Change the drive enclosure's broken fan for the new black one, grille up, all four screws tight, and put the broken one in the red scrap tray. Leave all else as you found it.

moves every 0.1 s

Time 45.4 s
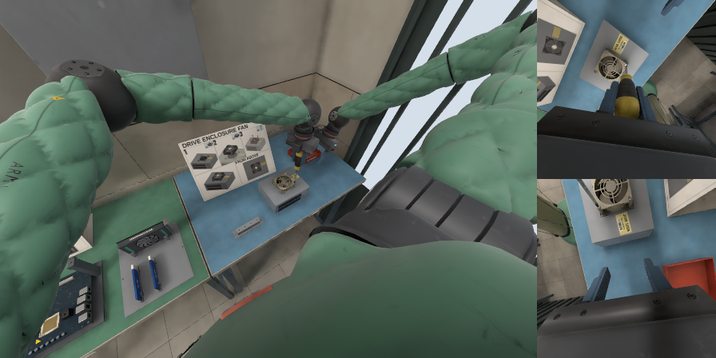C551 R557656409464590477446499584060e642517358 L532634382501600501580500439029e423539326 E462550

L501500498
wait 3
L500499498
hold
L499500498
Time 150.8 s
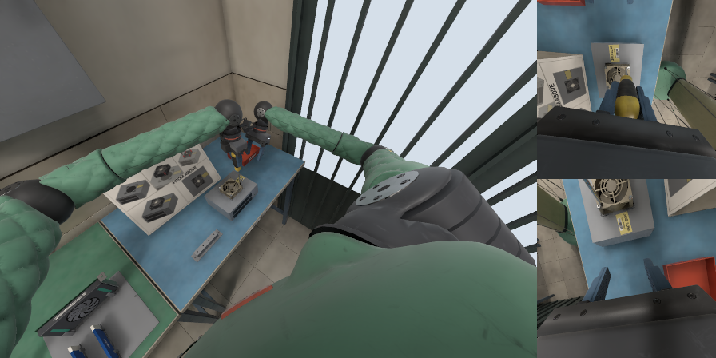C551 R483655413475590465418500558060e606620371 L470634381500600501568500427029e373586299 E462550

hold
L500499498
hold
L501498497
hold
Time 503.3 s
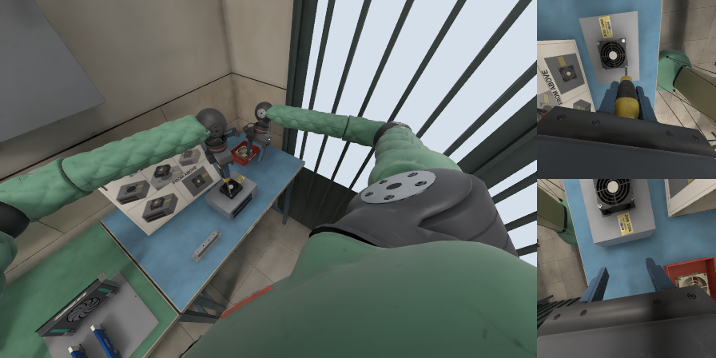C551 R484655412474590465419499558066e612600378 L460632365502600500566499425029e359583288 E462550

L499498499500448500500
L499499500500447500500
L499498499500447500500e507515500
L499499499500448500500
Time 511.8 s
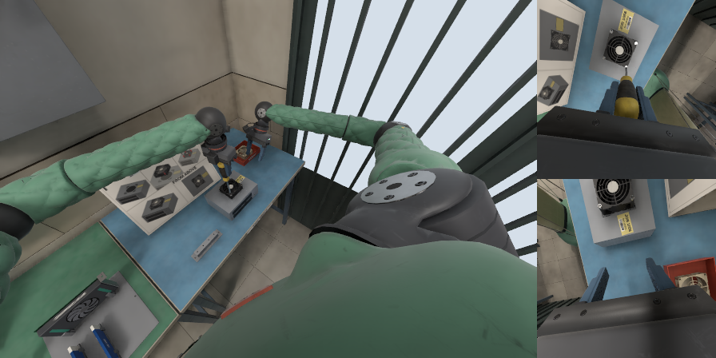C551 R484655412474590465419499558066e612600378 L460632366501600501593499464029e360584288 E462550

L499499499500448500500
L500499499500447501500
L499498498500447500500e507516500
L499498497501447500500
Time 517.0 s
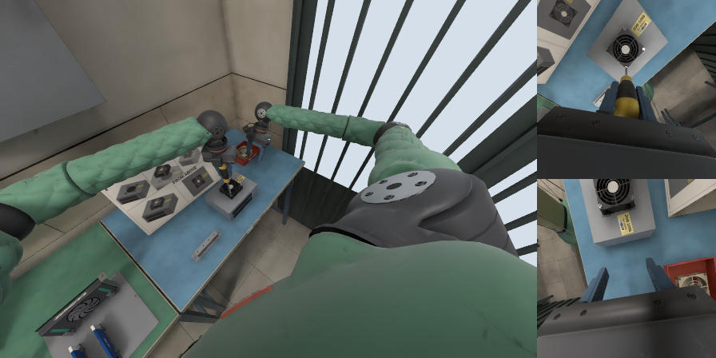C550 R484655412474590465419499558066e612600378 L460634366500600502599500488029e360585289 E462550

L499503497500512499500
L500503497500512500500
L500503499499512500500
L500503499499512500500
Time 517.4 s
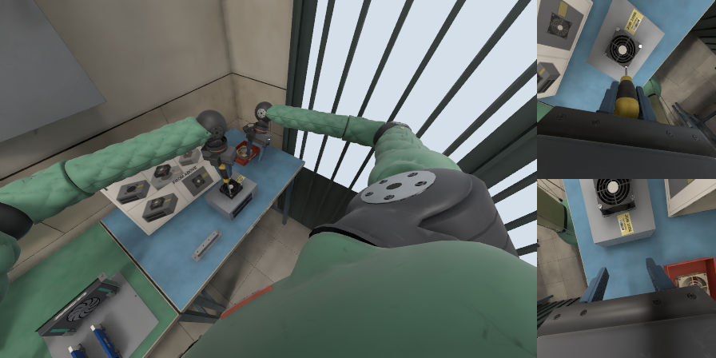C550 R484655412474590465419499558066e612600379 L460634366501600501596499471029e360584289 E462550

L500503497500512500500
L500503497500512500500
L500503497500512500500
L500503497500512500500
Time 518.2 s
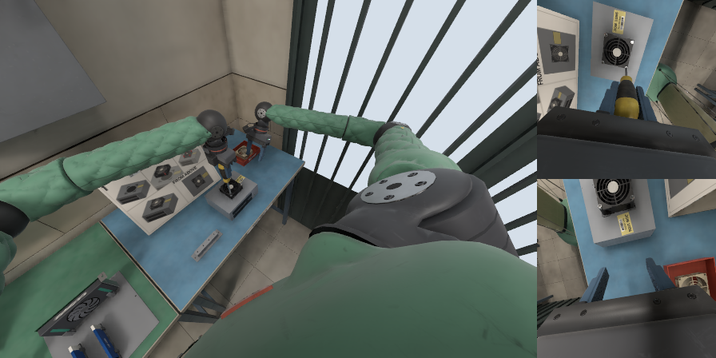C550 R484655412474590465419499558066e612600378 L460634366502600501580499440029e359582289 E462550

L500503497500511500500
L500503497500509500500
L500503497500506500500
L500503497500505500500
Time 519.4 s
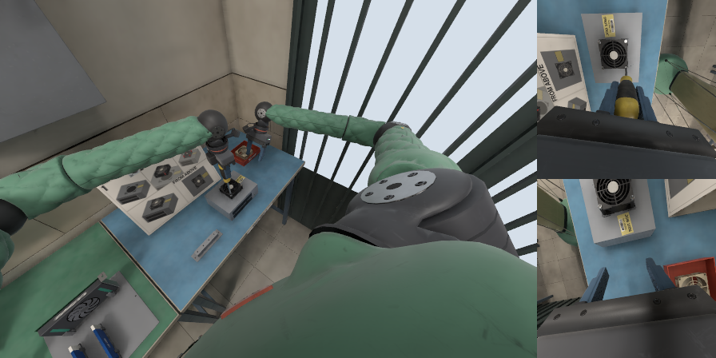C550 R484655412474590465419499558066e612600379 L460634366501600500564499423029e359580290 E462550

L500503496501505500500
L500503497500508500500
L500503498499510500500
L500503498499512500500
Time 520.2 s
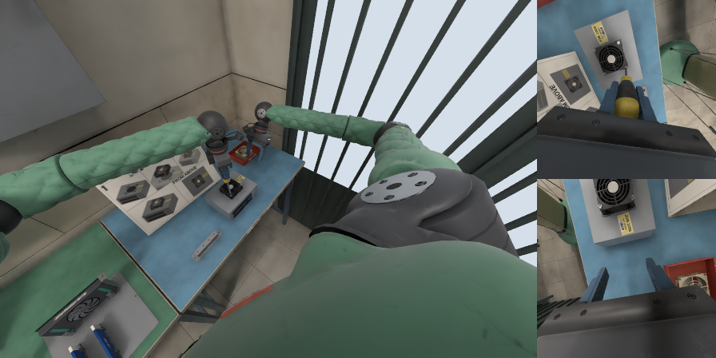C550 R484655412474590465419499558066e612600378 L460634365502600501539500408029e359579289 E462550

L499503498499512500500
L499503497500509500500
L499503497500506500500
L499503497500505500500
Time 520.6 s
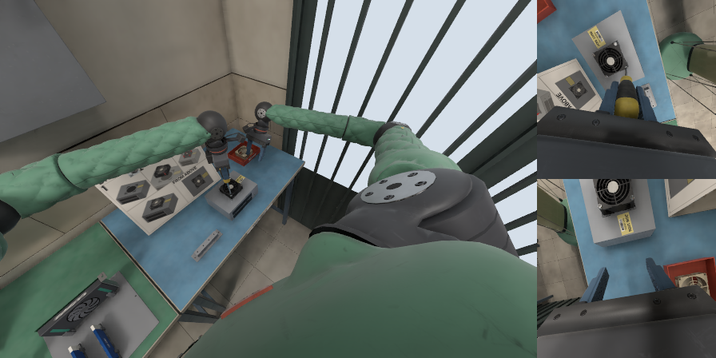C550 R484655412474590465419499558066e612600378 L460634365502600501529500404029e358578289 E462550

L499503499499505500500
L501503499499504501500
L501503497500504501500
L499503497500505500500
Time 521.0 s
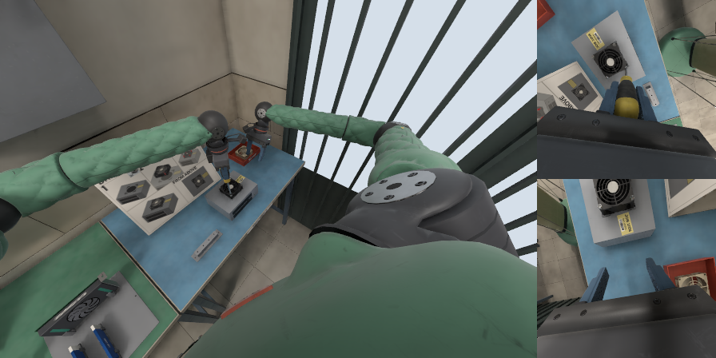C551 R484655412474590465419499558066e612600378 L461634365501600501523500403029e359577290 E462550

L499503497500505500500
L499503497500504500500
L499503497500504500500
L499503498499505500500
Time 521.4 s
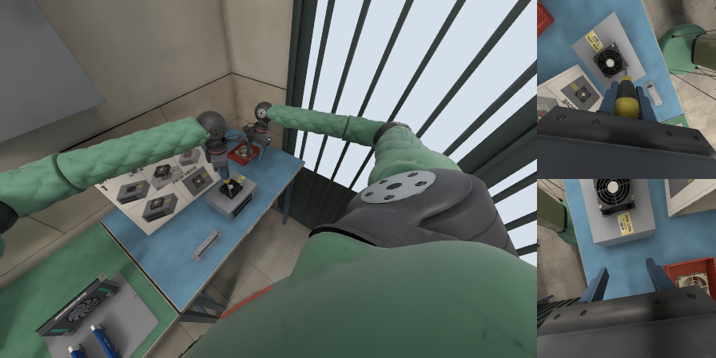C550 R484655412474590465419499558066e612600378 L460634365502600501517500402029e358577289 E462550

L501504498499505501500
L501504499499504501500
L499503497500504500500
L498503497500505499500
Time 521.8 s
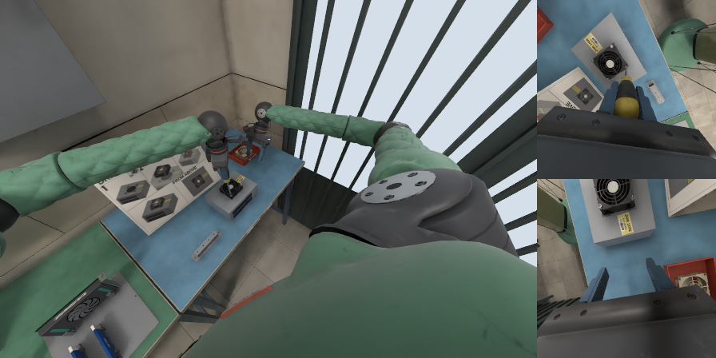C551 R484655412474590465419499558066e612600378 L460634365502600501512500401029e358577290 E462550

L499503497500505500500
L499503499499505500500
L501504499499505501500
L500503497500507501500
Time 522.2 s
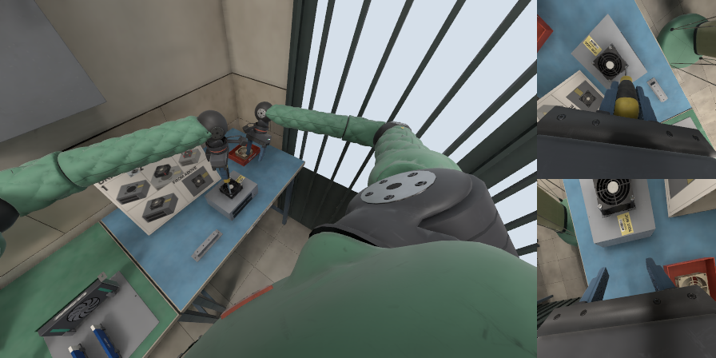C550 R484655412474590465419499558066e612600379 L461634365501600500505500400029e359577290 E462550

L499503497500510500500
L499503497500509500500
L499503497500506500500
L499504497500505500500
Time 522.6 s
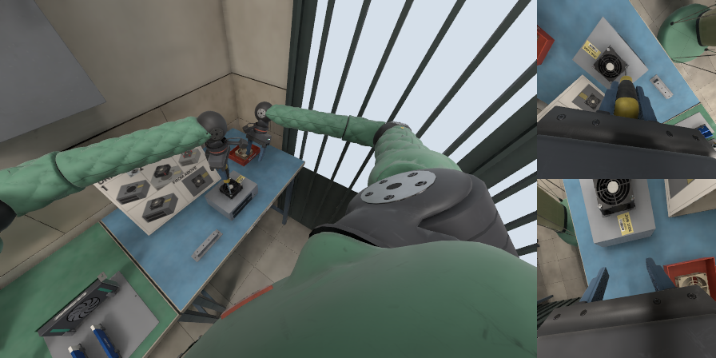C550 R484655412474590465419499558066e612600378 L460634364502600500494501400029e358576289 E462550

L499503499499505500500
L500503499499505501500
L500503499499505501500
L500498499500500500500
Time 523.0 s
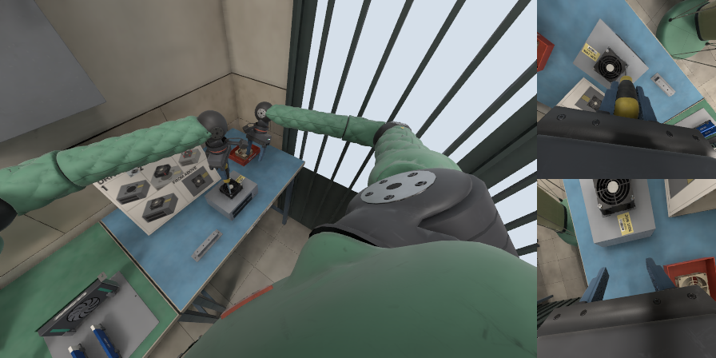C550 R484655412474590465419499558066e612600378 L460634365502600499489499401029e358576290 E462550

hold
hold
hold
hold
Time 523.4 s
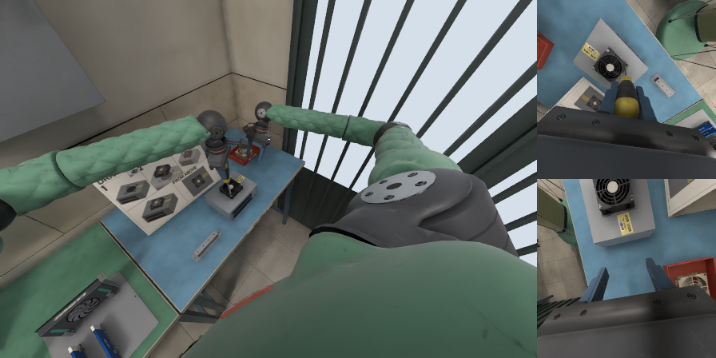C551 R484655412474590465419499558066e613600378 L460634364502600499490499400029e358576289 E462550

L500499498
L500501498
L500504499
L500506499
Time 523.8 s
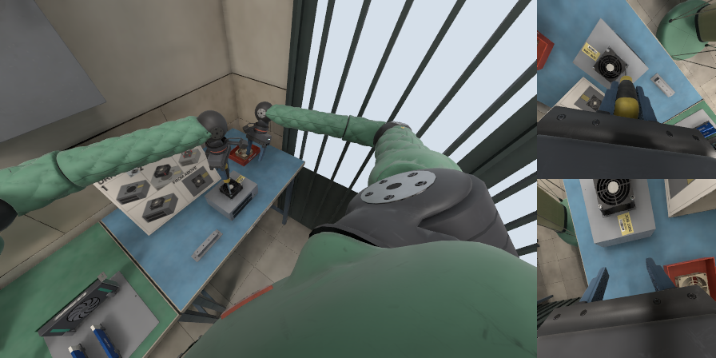C550 R484655412474590465419499558066e612600379 L460634365502600499490499400029e358576290 E462550

hold
L500506497501501500500
L500506499500502500500
L499506499500504499500
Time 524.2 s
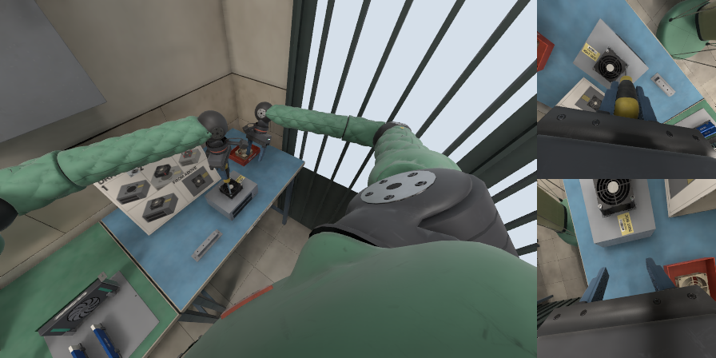C550 R484655413474590465419499558066e612600379 L460634365502600499489499401029e358576290 E462550

L499506499500504499500
L499506498
hold
L500506498501501500500
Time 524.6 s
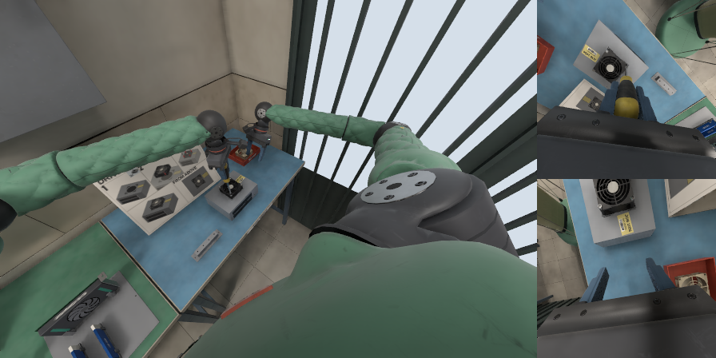C550 R484655413474590465419499558066e612600379 L460634365502600499486499401029e358576290 E462550

hold
L500506498
hold
L500506497501502500500
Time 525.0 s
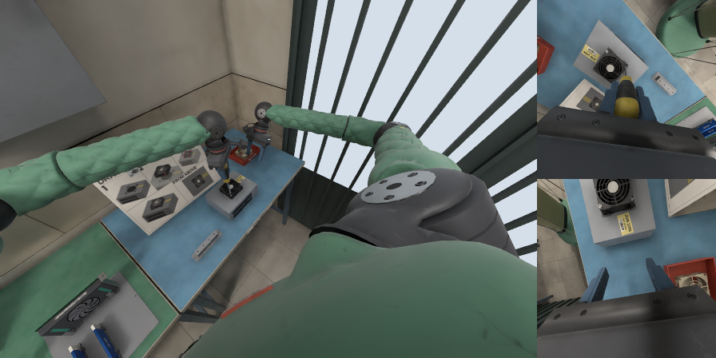C550 R484655413474590465419499558066e612600379 L460634365502600499486500401029e358576290 E462550

L500506497501503500500
L500505499500504500500
L500505499500504500500
hold
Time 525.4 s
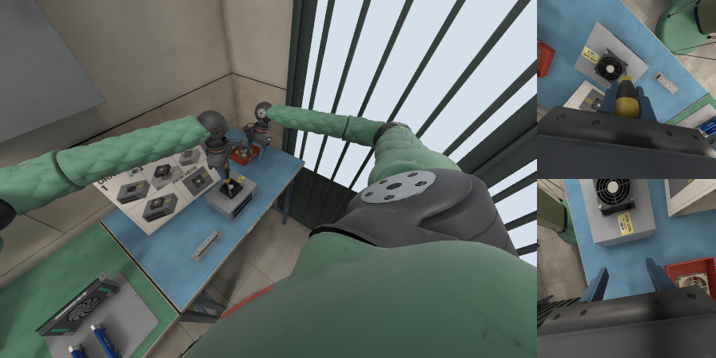C550 R484655413474590465419499558066e612600379 L460634365502600499481499402029e358575290 E462550

hold
hold
hold
L500505497501502500500
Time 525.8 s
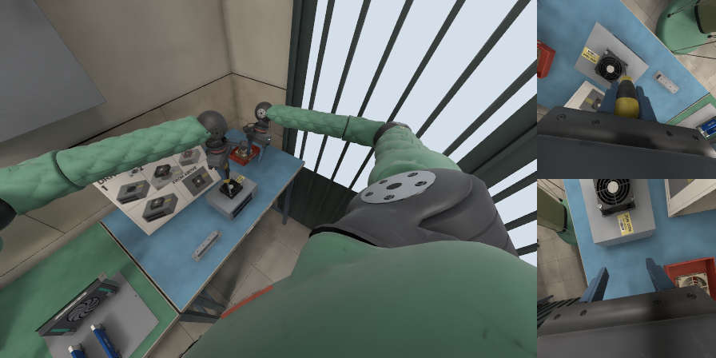C550 R484655413474590465419499558066e612600379 L460634365502600499481500402029e358575290 E462550

L500506499500503500500
L500505499500503500500
L498505499500504499500
L498505497501504499500
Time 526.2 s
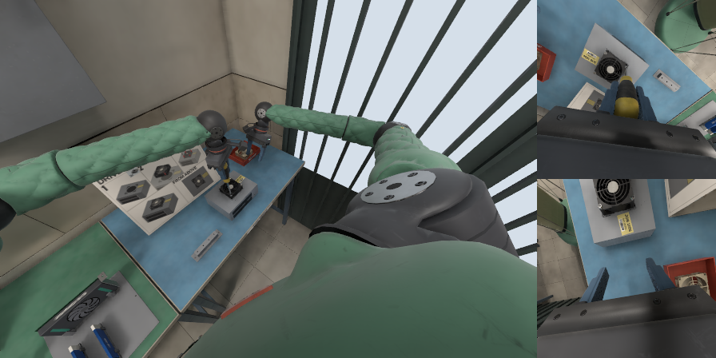C550 R484655413474590465419499558066e612600379 L460634365503600499477499403029e358575290 E462550

hold
L500506498
hold
hold
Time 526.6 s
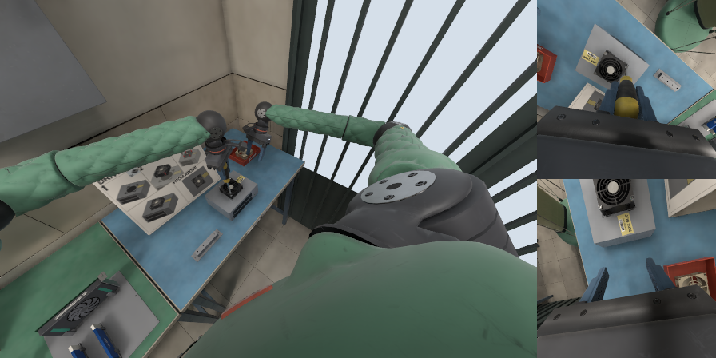C550 R484655413474590465419499558066e612600379 L460634365502600499476500403029e358575290 E462550

hold
L500505499500502500500
L500505499500504500500
L500505497501505500500
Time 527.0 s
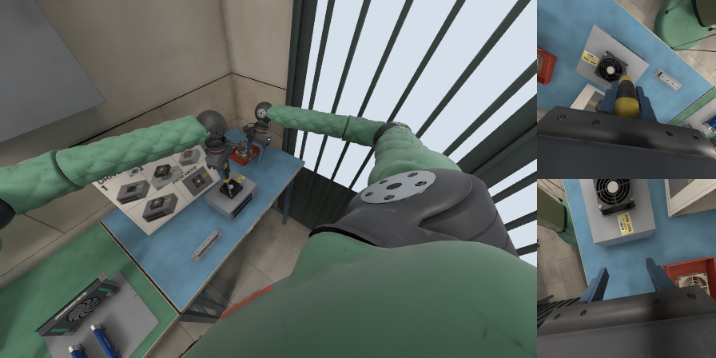C550 R484655413474590465419499558066e612600379 L460634365502600499473499404029e358575290 E462550

L500505498501504500500
hold
hold
hold
L500505497501501500500
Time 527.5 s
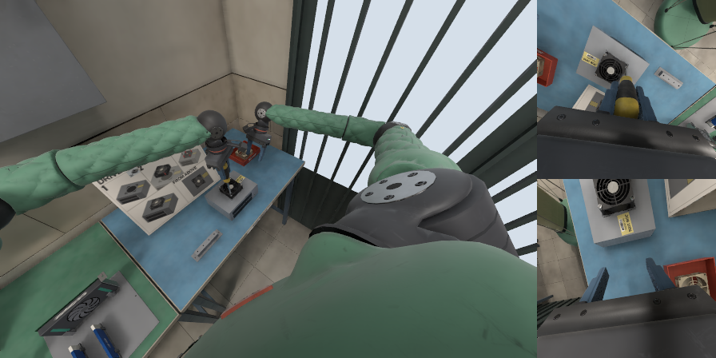C550 R484655413474590465419499558066e612600379 L460634365502600499471499404029e358575290 E462550

L500506497501503500500
L500505497501504500500
L500505499500504500500
L500505499500504500500
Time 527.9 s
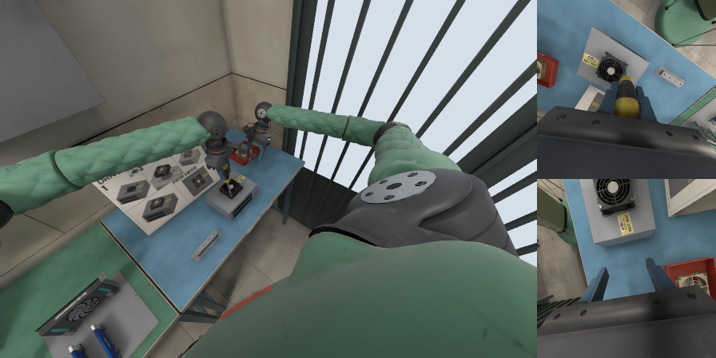C550 R484655413474590465419499558066e612600379 L460634365502600499467500405029e358575290 E462550

hold
hold
hold
L498505499500502499500
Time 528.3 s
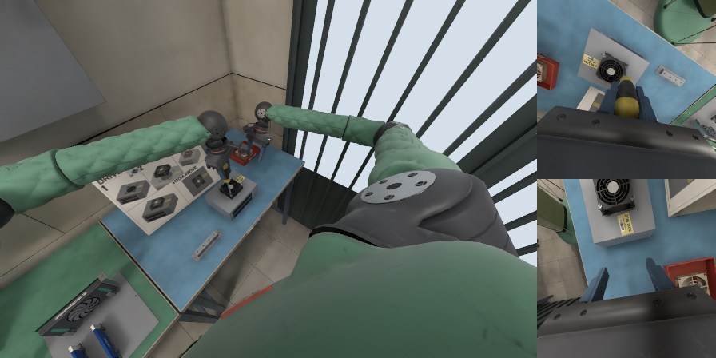C550 R484655413474590465419499558066e612600379 L460634365501600499465500406029e358574290 E462550

L498506499500503499500
L500506497501504500500
L501505498501504501500
hold
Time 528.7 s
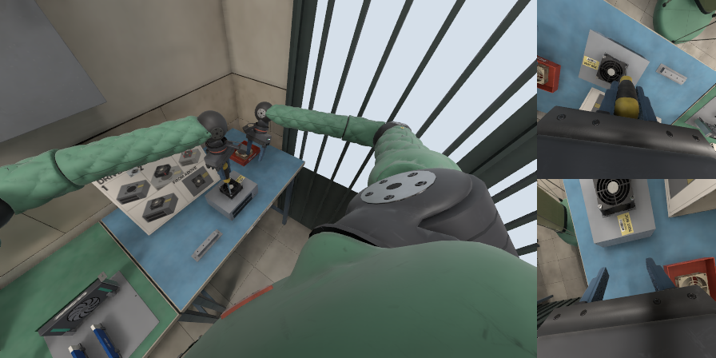C550 R484655413474590465419499558066e612600379 L460634365501600499462499408029e358574290 E462550

hold
hold
L498505498501501499500
hold
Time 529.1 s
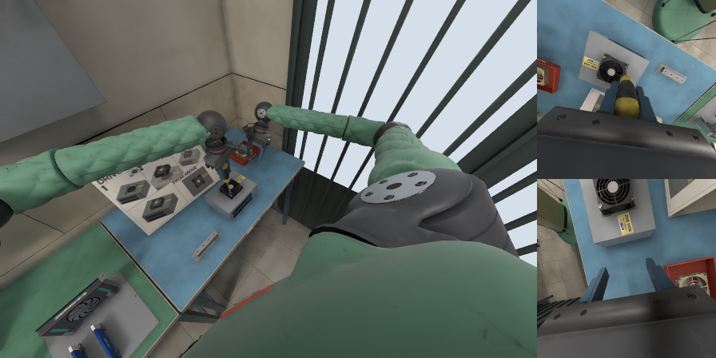C550 R484655413474590465419499558066e612600379 L460634365502600499461500408029e358574290 E462550

hold
L500505498
hold
L501506499500502501500
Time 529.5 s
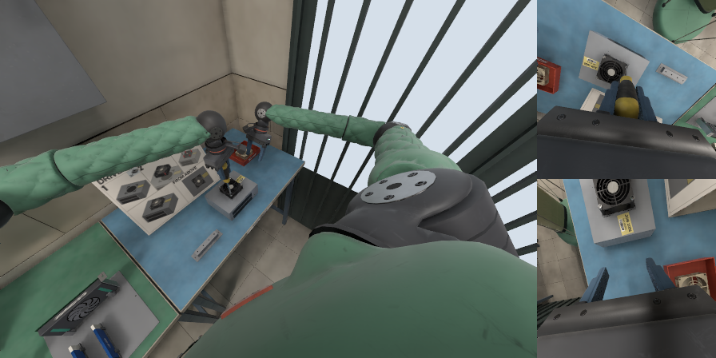C550 R484655413474590465419499558066e612600379 L460634365502600499460500408029e358575290 E462550

L500506499500503500500
L500505498501504500500
L500505498501504500500
L500506498501503500500
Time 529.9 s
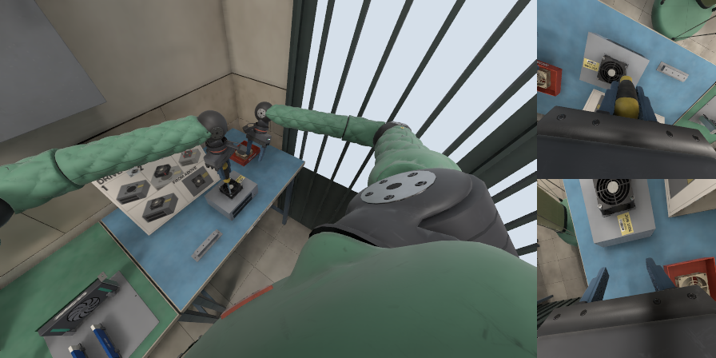C550 R484655413474590465419499558066e612600379 L460634365501600499457499410029e358574290 E462550

hold
hold
hold
L500505497501502500500
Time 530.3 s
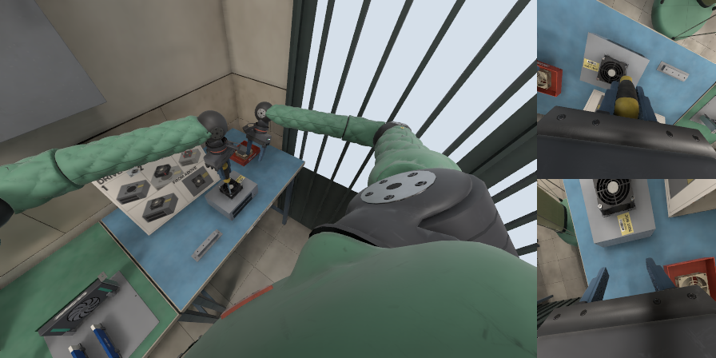C550 R484655413474590465419499558066e612600379 L460634365501600499456500410029e358574290 E462550

L498506497501503499500
L498506499500504499500
L500506499500504500500
hold
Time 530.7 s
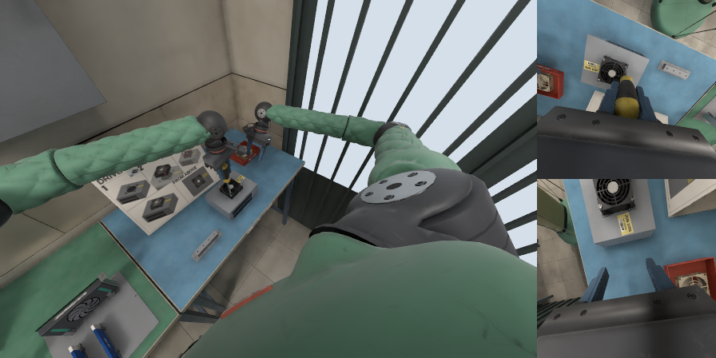C550 R484655413474590465419499558066e612600379 L460634365502600499452500412029e358574290 E462550

L500506498501502500500
hold
hold
hold
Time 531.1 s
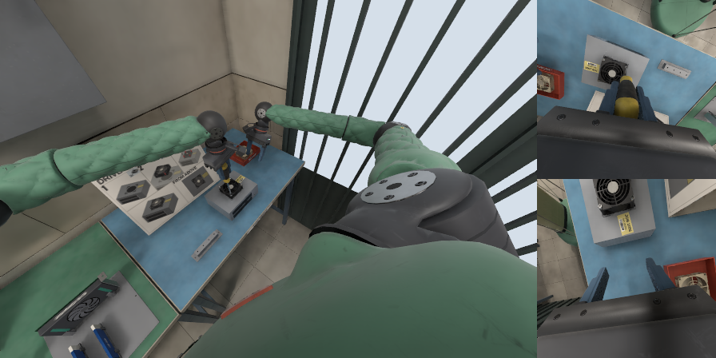C550 R484655413474590465419499558066e612600379 L460634365502600499452500413029e358574290 E462550

L500505499500502500500
L500505499500503500500
L500506497501504500500
L500506498501504500500
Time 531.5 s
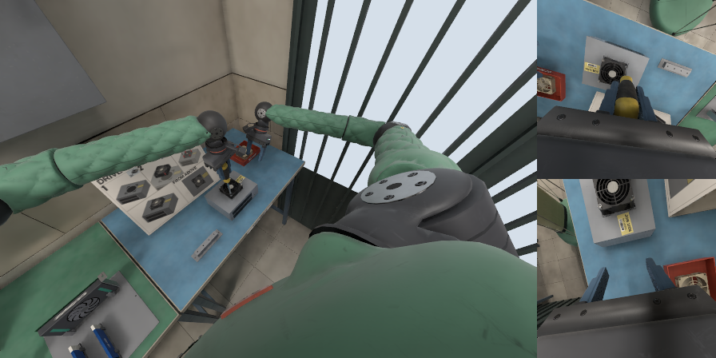C550 R484655413474590465419499558066e612600379 L460634364501600499448500414029e358574290 E462550

hold
L500506499500502500500
hold
hold
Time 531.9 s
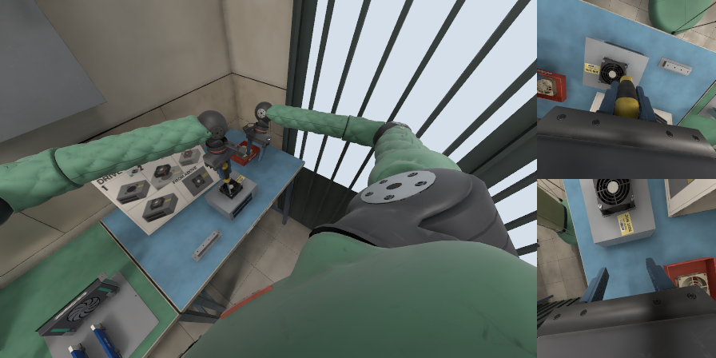C550 R484655413474590465419499558066e612600379 L460634365501600498447499415029e358573291 E462550

L498506498501501499500
L498506498501502499500
L500506498501503500500
L501506498501504501500
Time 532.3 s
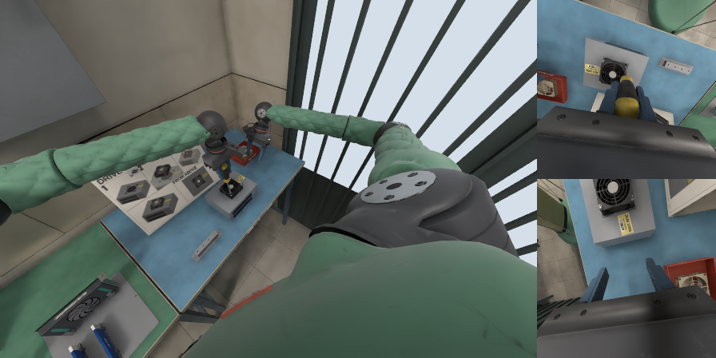C550 R484655413474590465419499558066e612600379 L460634365501600499445500416029e358574290 E462550

L500505498501504500500
hold
L500505499500502500500
hold
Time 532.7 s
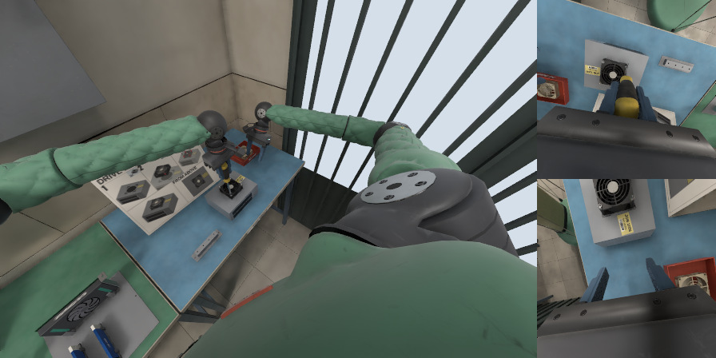C550 R484655413474590465419499558066e612600379 L460634365501600498443499418029e358573290 E462550

hold
hold
L498506498501503499500
L498506498501506499500
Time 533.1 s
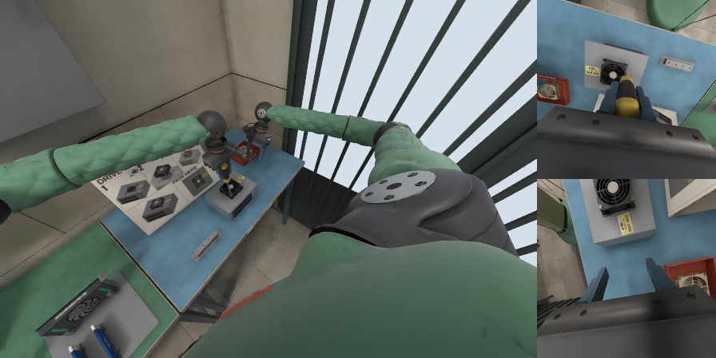C550 R484655413474590465419499558066e612600379 L460634365502600498441500419029e358573290 E462550

L499506498501508500500
L501506498501508501500
L499506498501508500500
L499506498501508500500
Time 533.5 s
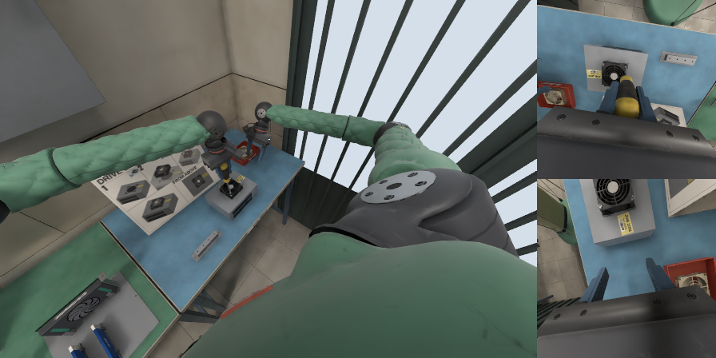C550 R484655413474590465419499558066e612600379 L460634364502600499433500426029e358573290 E462550

L499506498501508500500
L501506498501509501500
L499506498501508500500
L499506499500508500500
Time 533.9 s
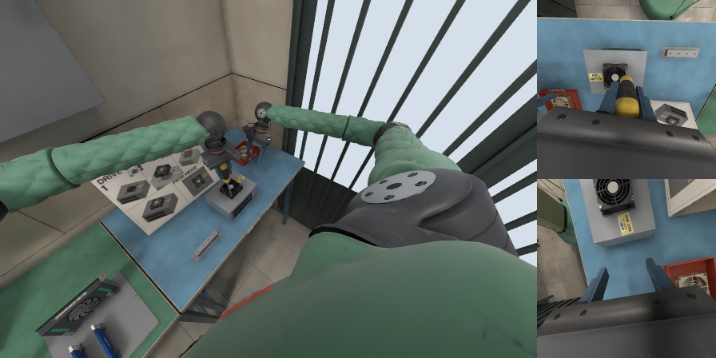C550 R484655413474590465419499558066e612600379 L459634364502600499426500433029e357572290 E462550

hold
hold
L499506498501502500500
hold
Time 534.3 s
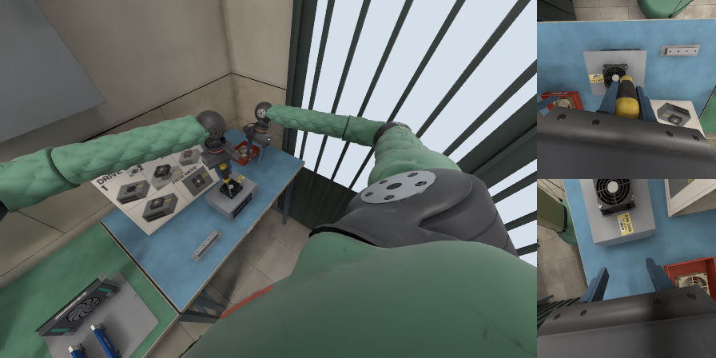C550 R484655413474590465419499558066e612600379 L459634364502600498423500436029e357572290 E462550

hold
hold
L501506498501503501500
L501506498501506501500
L499505498501508500500
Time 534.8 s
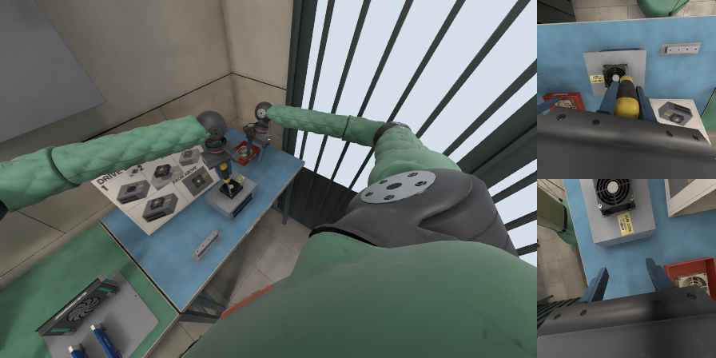C550 R484655413474590465419499558066e612600379 L460634364501600499421500438029e358572290 E462550

L499506498501508500500
L499506498501508500500
L499505499500508500500
L499505499500508500500
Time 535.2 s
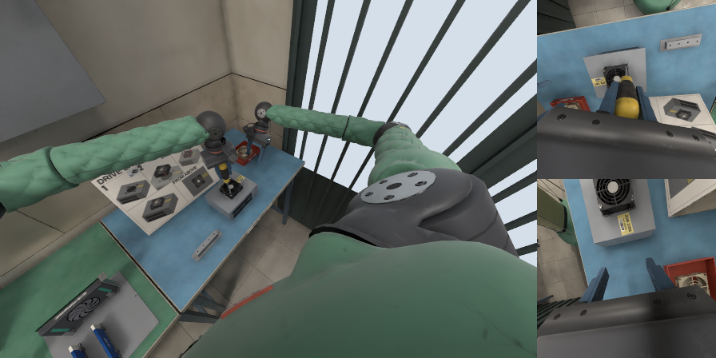C550 R484655413474590465419499558066e612600379 L459634364502600498415500447029e357572290 E462550

L499506498501508500500
L501506498501508501500
L501505498501508501500
L499505498501506500500
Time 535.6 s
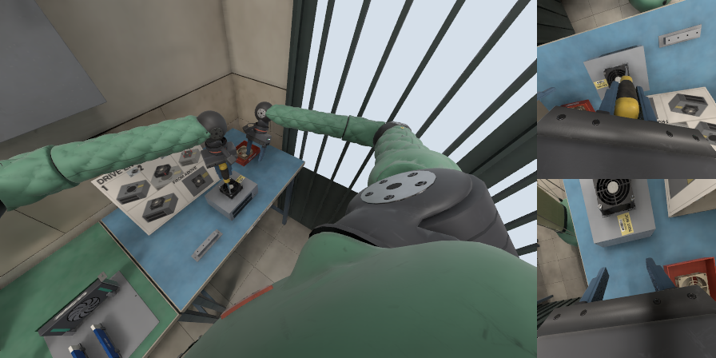C550 R484655413474590465419499558066e612600379 L460634364500600499410500456029e358571291 E462550

hold
hold
hold
L501505499500502501500
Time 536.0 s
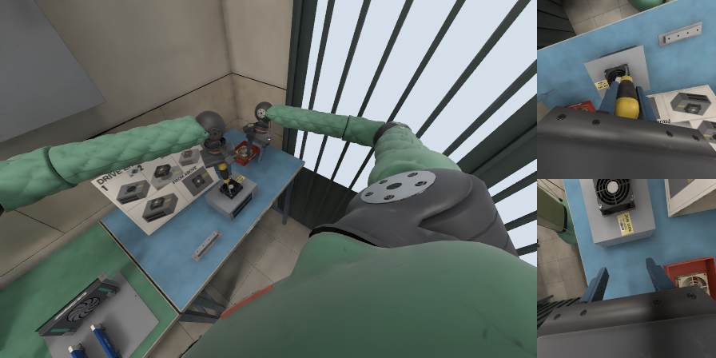C550 R484655413474590465419499558066e612600379 L459634364501600499409501458029e357571290 E462550

L501506499500505501500
L499506498501507500500
L498505498501508499500
L499505498501508500500
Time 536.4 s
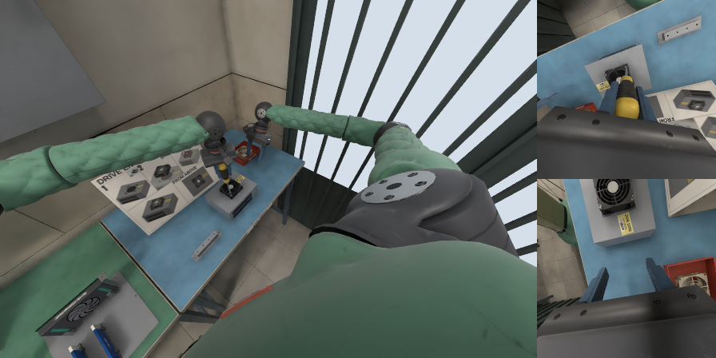C550 R484655413474590465419499558066e612600379 L459634364501600499407501464029e357571290 E462550

L499506500500508500500
L499506500500509500500
L499506498501509500500
L501505497502508501500
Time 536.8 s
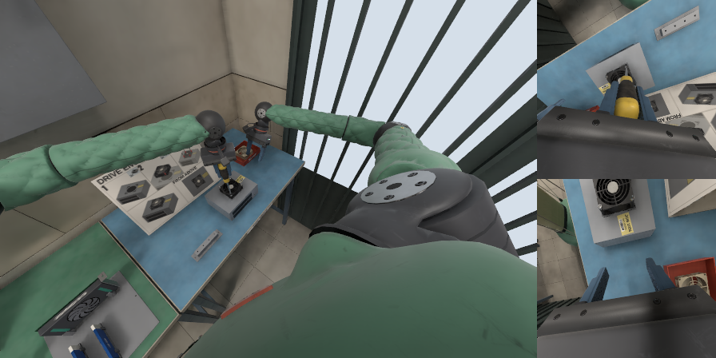C550 R484655413474590465419499558066e612600379 L459634364501600498403501475029e357570290 E462550

L501505498501508501500
L499505498501507500500
hold
hold
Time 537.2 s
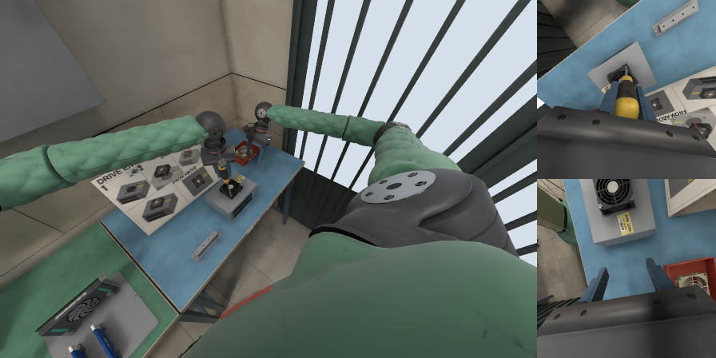C550 R484655413474590465419499558066e612600379 L459634364501600499402501482029e357570290 E462550

hold
hold
L501506500500502501500
L501506500500505501500
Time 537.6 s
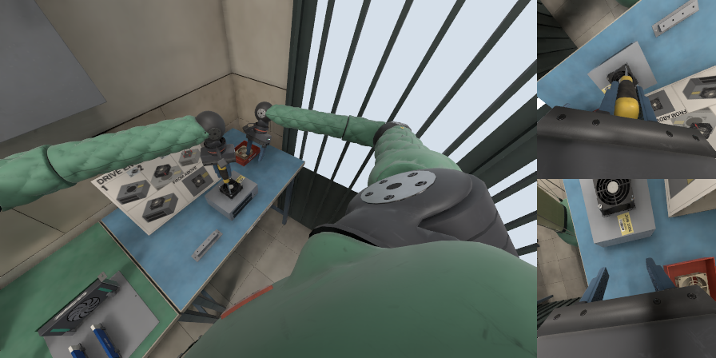C550 R484655413474590465419499558066e612600379 L459634364501600498402500483029e357570290 E462550

L499506498501508500500
L498506498501509499500
L499506498501508500500
L499506498501508500500
